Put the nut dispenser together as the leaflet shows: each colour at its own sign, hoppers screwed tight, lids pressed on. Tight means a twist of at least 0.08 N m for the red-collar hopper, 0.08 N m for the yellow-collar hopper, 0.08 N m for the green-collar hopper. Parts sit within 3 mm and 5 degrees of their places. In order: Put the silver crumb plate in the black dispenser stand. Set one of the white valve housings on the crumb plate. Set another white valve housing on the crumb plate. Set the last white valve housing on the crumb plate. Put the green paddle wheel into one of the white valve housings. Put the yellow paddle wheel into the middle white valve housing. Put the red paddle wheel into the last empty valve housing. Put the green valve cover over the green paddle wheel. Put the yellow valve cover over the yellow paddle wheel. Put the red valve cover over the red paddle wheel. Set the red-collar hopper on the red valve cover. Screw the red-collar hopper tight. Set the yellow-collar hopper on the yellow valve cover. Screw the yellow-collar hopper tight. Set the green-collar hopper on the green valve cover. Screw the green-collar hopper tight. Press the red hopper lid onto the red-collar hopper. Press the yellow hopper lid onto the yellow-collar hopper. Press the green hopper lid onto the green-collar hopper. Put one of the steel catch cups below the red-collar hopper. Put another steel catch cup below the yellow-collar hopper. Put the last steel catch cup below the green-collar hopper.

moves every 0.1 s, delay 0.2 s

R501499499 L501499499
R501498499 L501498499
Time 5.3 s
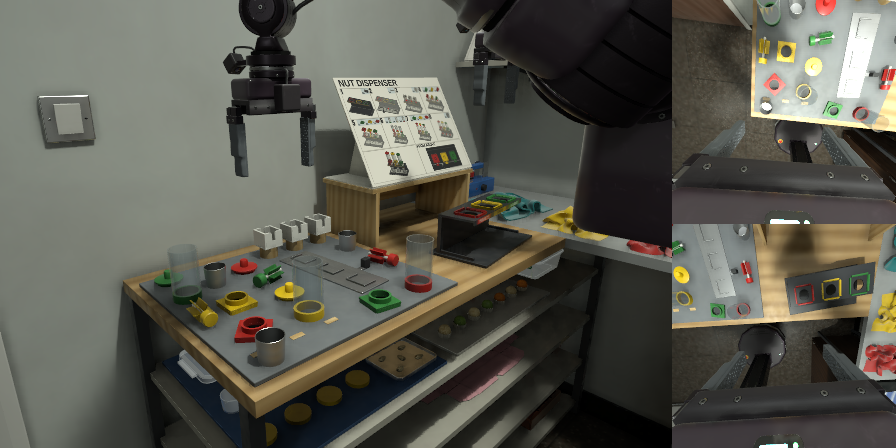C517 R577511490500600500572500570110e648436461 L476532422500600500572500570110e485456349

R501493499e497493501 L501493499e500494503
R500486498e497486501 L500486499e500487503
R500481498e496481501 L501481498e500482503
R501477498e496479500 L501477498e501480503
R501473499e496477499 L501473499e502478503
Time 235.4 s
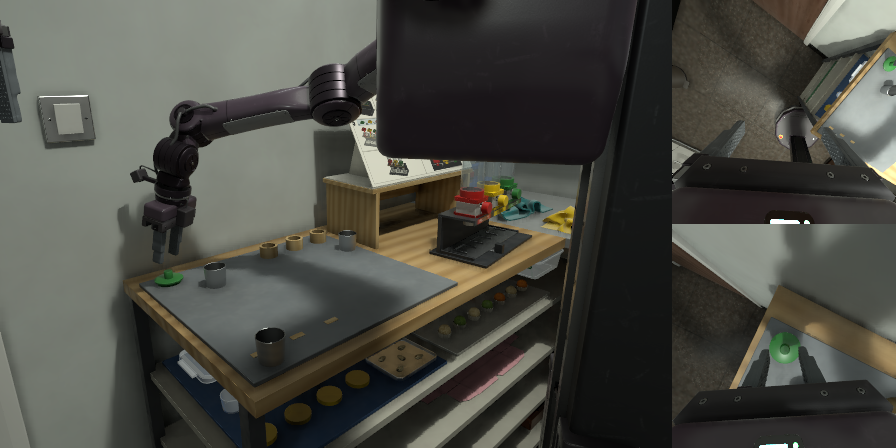C517 R407587474476597507527500596040e498505468 L408509360500600500532500595110e450434299

hold
hold
hold
R502508500500501500500
R502516500
R502518499
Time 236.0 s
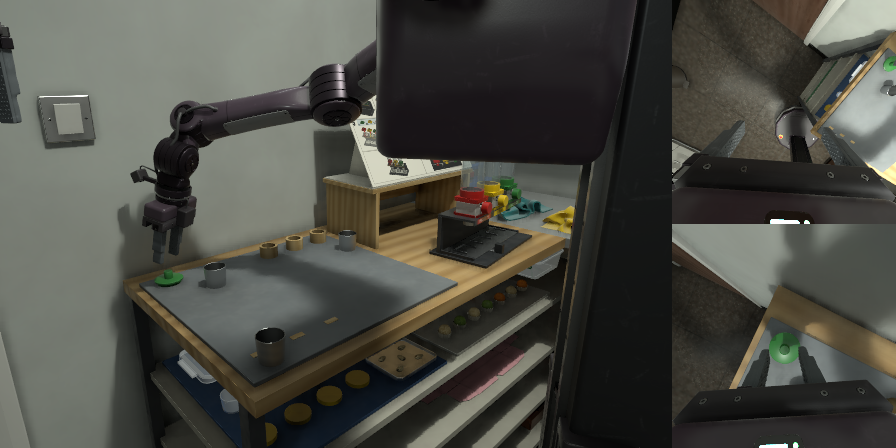C517 R407587474476597507527500596040e498505468 L408509360500600500532500595110e450434299

R502516499
R503512500
R502508499
R502503499
hold
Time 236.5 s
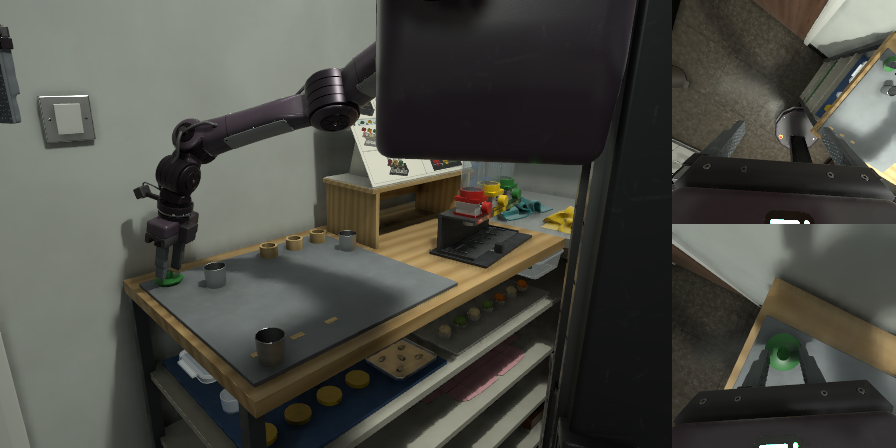C517 R407596474476597507528500596040e497508465 L408509360500600500532500595110e450434299

hold
R502499499500500500468
hold
hold
hold
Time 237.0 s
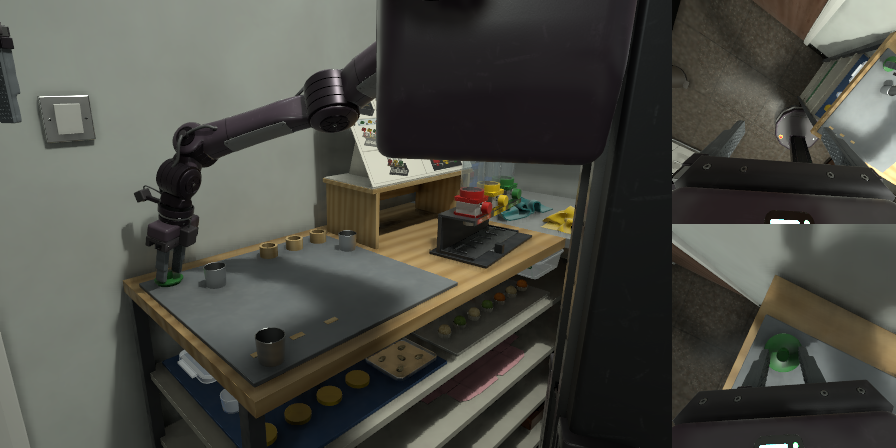C517 R407597474476597507528500596040e497508464 L408509360500600500532500595110e450434299

hold
hold
hold
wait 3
R506487502
R512475504500499500500
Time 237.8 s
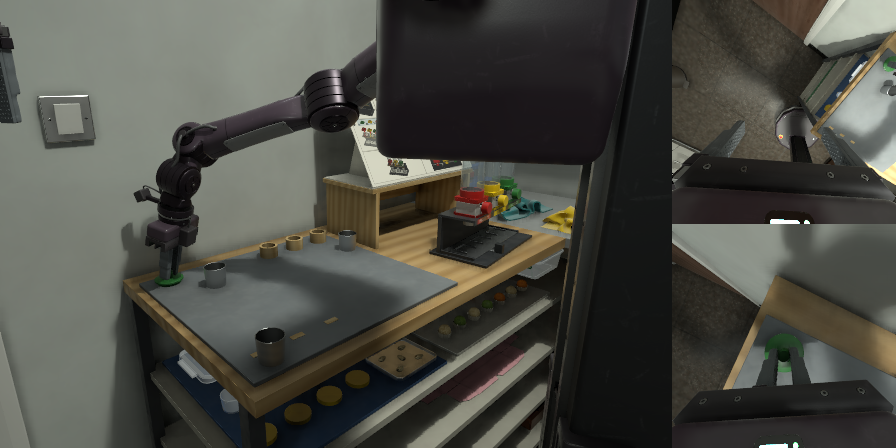C517 R407597474476597507528500596016e497508464 L408509360500600500532500595110e450434299

R526469509499498500500
R540470514499497500500
R551473517500495500500
R556477518500495500500
R558479519499495499500
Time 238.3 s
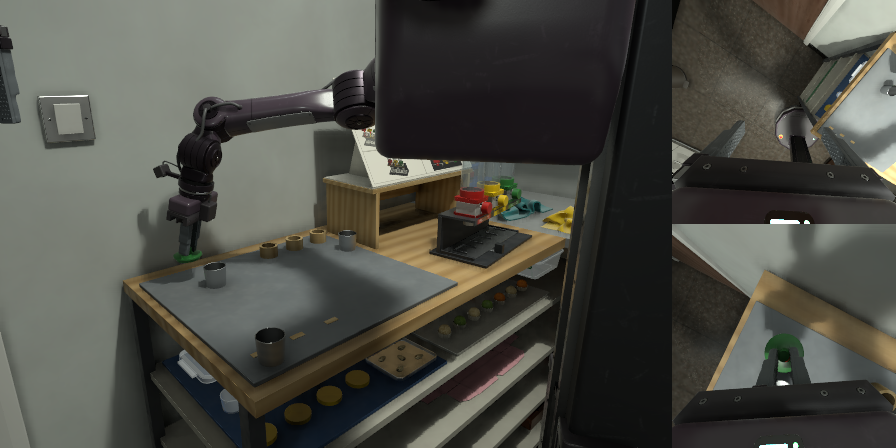C517 R420584479475597506525500597016e509508477 L408509360500600500533500595110e450434299

R558479519499495499500
R558480520499495499500
R558481520500495500500
R558481519500495500500
R559481518499495500500
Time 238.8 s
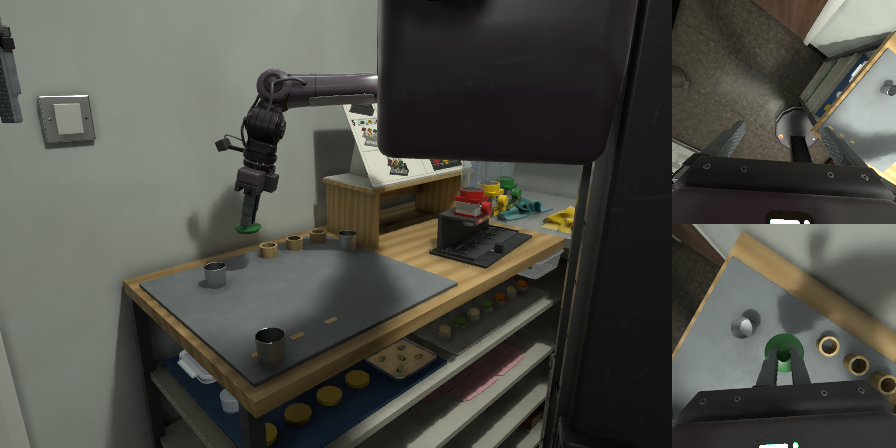C517 R450573491475597504515500599016e539502492 L408509360500600500532500595110e450434299

R559481519499495500500
R558481519500494500500
R557480520500494500500
R557480521500495500500e529430485
R557480520500495500500
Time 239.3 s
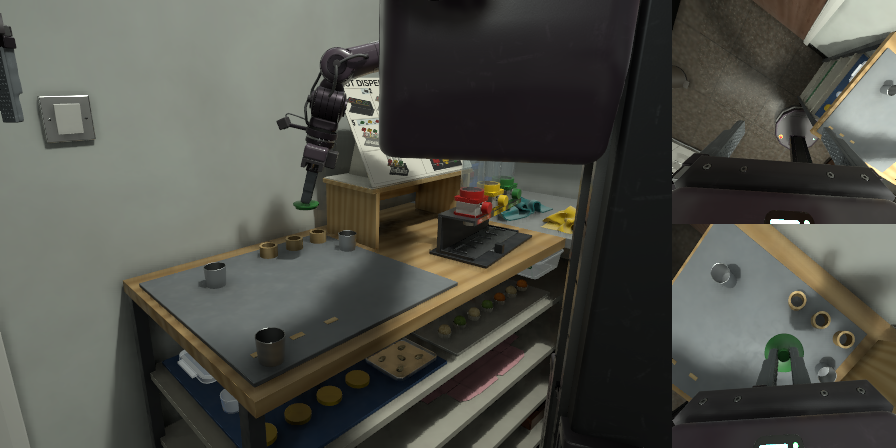C517 R482563503475597501505500600016e568475497 L408509361500600500533500595110e450434299

R556481518500495500500
R558482518500495500500
R559481520500495500500
R559480520500495500500
R558480519500495500500
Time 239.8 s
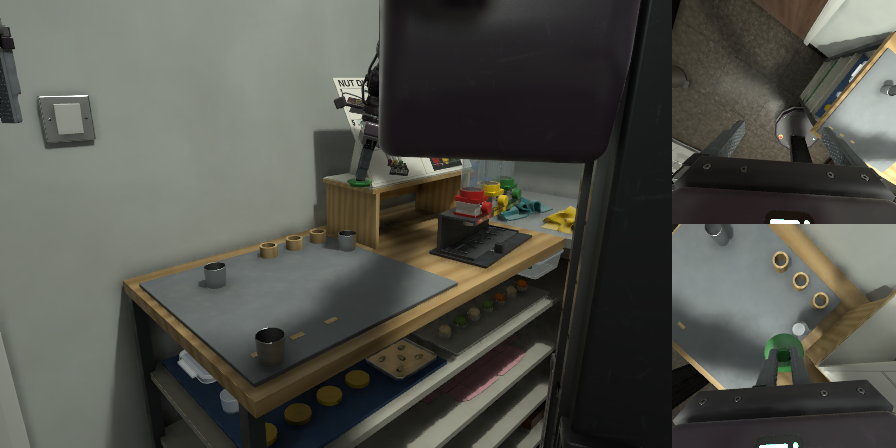C517 R513552514475597499496500600016e582441485 L408509360500600500532500595110e450434299

R556480518500495499500
R555480519500495499500
R556479520500495500500
R558479520500496500500
R557480520500496500500
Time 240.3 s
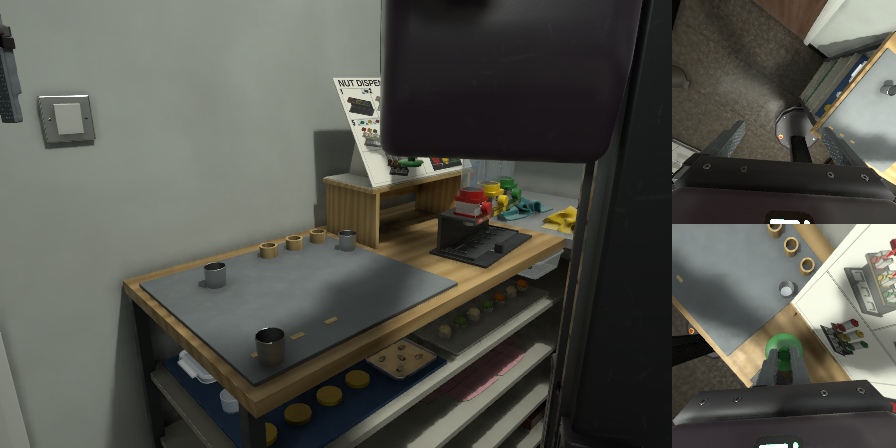C517 R544542526475597496486500599016e588428472 L408509360500600500532500595110e450434299

R556481520500495500500
R555482519500495500500
R556483518500495499500
R557486519500495499500
R557490520500495500500
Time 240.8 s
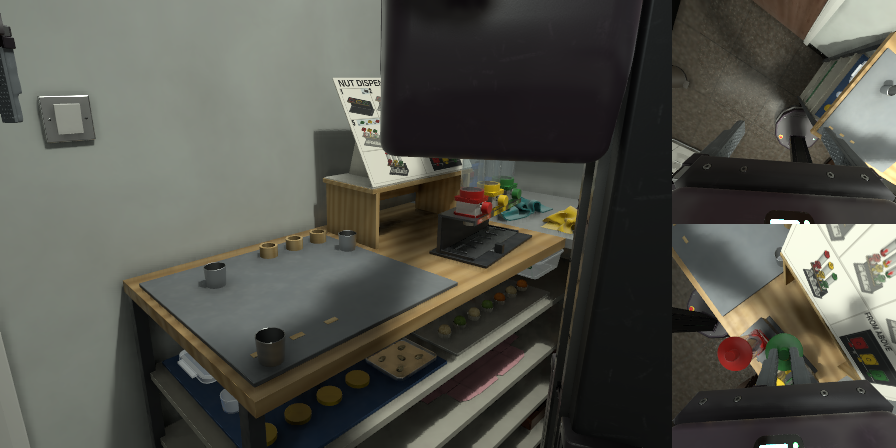C517 R575531538475597494477500597016e588425469 L408509360500600500533500595110e450434299

R552498519501496500500
R544505516501497500500
R532508511501497500500
R521509506
R512507502500499499500
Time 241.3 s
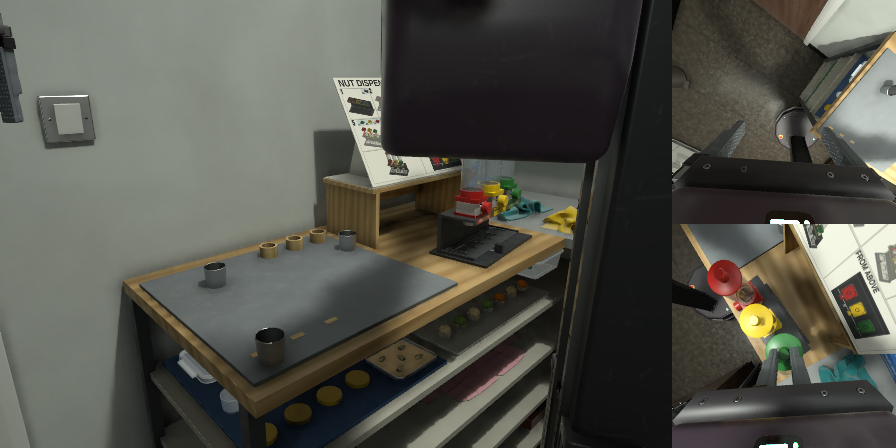C517 R602530549476597492469500595016e587434478 L408509361500600500533500595110e450434299

R506504501
hold
hold
R501500498
hold
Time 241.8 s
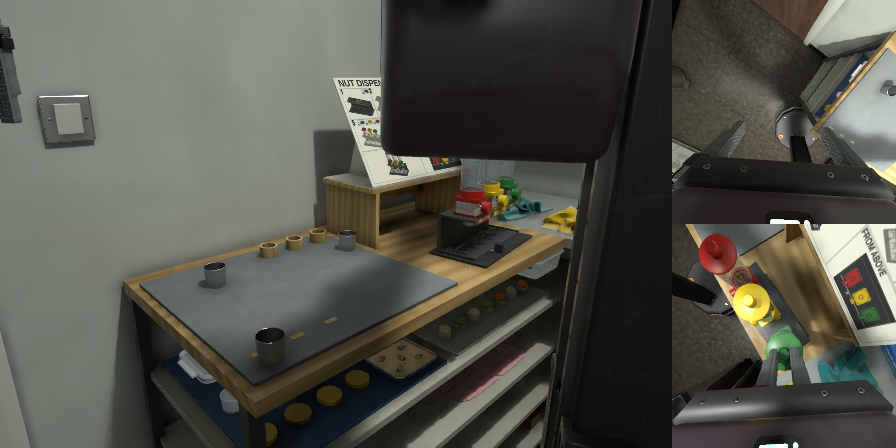C517 R607533551477597491467501595016e588440481 L408509360500600500532500595110e450434299

hold
hold
hold
R500499498
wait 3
R499499498
R497500498
R498503498
